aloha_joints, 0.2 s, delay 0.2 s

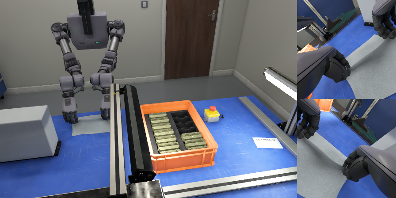R joints 52 -18 46 -15 -61 8, 738 -76 892, 2 2 -100, 99 10 3, 0, tips 16 43 121, 21 56 124, 5 58 124, -12 56 122, -30 57 109. L joints 51 -16 49 -13 -63 6, 737 94 891, 2 -2 -100, -99 10 -3, 0, tips 16 -43 122, 21 -56 124, 5 -56 124, -11 -54 122, -30 -55 109. Torso joints 411. Base. Camera 1789 198 1645, -84 12 -53, 15 99 -2
[0.895, -0.286, 0.851, -0.226, -1.092, 0.107, 0.00, 0.016, -0.043, 0.122, 0.021, -0.056, 0.124, 0.005, -0.056, 0.124, -0.011, -0.054, 0.122, -0.030, -0.055, 0.109, 0.911, -0.314, 0.810, -0.261, -1.072, 0.137, 0.00, 0.016, 0.043, 0.121, 0.021, 0.056, 0.124, 0.005, 0.058, 0.124, -0.012, 0.056, 0.122, -0.030, 0.057, 0.109, 0.411, 0.000, 0.000, 0.000]

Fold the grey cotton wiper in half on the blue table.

[0.896, -0.288, 0.860, -0.227, -1.105, 0.104, 0.01, 0.017, -0.047, 0.121, 0.021, -0.052, 0.123, 0.005, -0.054, 0.124, -0.011, -0.053, 0.122, -0.030, -0.054, 0.109, 0.909, -0.316, 0.823, -0.261, -1.085, 0.134, 0.00, 0.017, 0.046, 0.120, 0.021, 0.054, 0.123, 0.005, 0.058, 0.124, -0.012, 0.056, 0.122, -0.031, 0.057, 0.109, 0.411, 0.000, 0.000, 0.000]
